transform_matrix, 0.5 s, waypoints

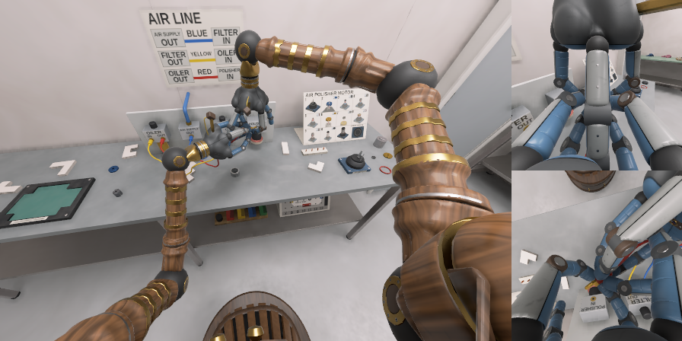R 707 -94 268, 0 0 -100, 85 53 0, 11, tips 0 -15 162, 116 0 177, 0 16 162, -115 0 177. L 694 -71 276, 52 -85 -8, -57 -42 71, 11, tips 0 14 178, 16 1 179, 0 -17 179, -14 0 179. Base. Camera 116 -14 666, 68 -11 -73, -17 -99 0
right matrix: -0.527 0.850 -0.004 0.707 0.850 0.527 -0.002 -0.094 0.000 -0.004 -1.000 0.268; gripper: 0.011; thumb: 0.000 -0.015 0.162; index: 0.116 0.000 0.177; middle: 0.000 0.016 0.162; ring: -0.115 0.000 0.177
left matrix: 0.632 -0.571 0.524 0.694 0.326 -0.417 -0.848 -0.071 0.703 0.707 -0.077 0.276; gripper: 0.011; thumb: 0.000 0.014 0.178; index: 0.016 0.001 0.179; middle: 0.000 -0.017 0.179; ring: -0.014 0.000 0.179
base: 0.000 0.000 0.000

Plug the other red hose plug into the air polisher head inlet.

right matrix: -0.528 0.849 -0.004 0.713 0.849 0.528 -0.002 -0.103 0.000 -0.004 -1.000 0.270; gripper: 0.016; thumb: 0.000 -0.018 0.162; index: 0.115 0.000 0.177; middle: 0.000 0.018 0.162; ring: -0.116 0.000 0.177
left matrix: 0.633 -0.570 0.524 0.694 0.327 -0.417 -0.848 -0.071 0.702 0.708 -0.078 0.277; gripper: 0.001; thumb: 0.000 -0.014 0.160; index: -0.025 0.000 0.149; middle: 0.000 0.022 0.149; ring: 0.026 0.000 0.148
base: 0.000 0.000 -0.001
